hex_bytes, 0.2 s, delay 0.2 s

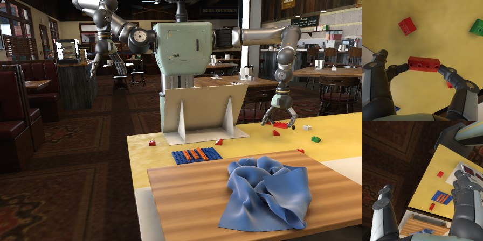R -333 101 1229, 0 100 0, 74 0 67, 126, tips 0 -75 145, 23 74 147, 0 74 147, -23 74 147. L 462 367 1229, 1 100 1, 77 0 -63, 57, tips 0 40 139, 23 -78 145, 0 -35 136, -23 -78 145. Base. Camera 450, -1 26 97, 100 3 0

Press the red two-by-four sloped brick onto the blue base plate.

8017FA80280080080000080080080080080080080080080080080080063E7527E57FF80E894A9C800800800800800800800800800800800800800800800
